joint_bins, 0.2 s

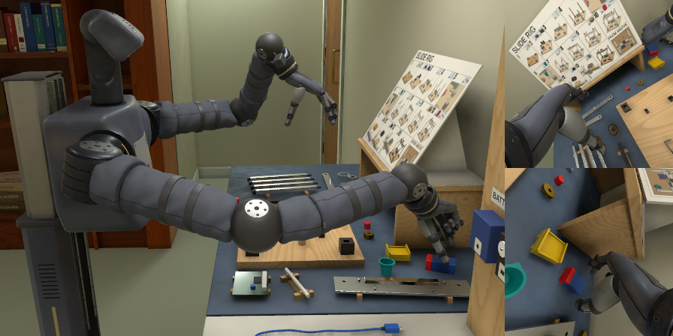R joints 76 23 -62 50 75 -54 -56, 780 -175 867, 43 -20 -88, 41 91 0, 63, tips 15 8 124, 24 85 126, 6 86 126, -10 40 66, -21 39 60. L joints 84 34 -44 108 60 -115 53, 532 163 1080, 0 0 -100, -100 0 0, 96, tips 15 12 123, 21 -106 124, 4 -106 125, -13 -107 122, -28 -104 102. Torso joints 579. Base. Camera 362 -1112 1362, 1 95 -30, 100 -2 -2

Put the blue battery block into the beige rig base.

124 130 127 132 125 131 131 168 128 128 128 128 128 128 128 128 128 128 128 128 128 128 128 128 128 128 128 128 128 128 255 128 128 128 128 128 128 128 128 128 128 128 128 128 128 128 128 128 128 128
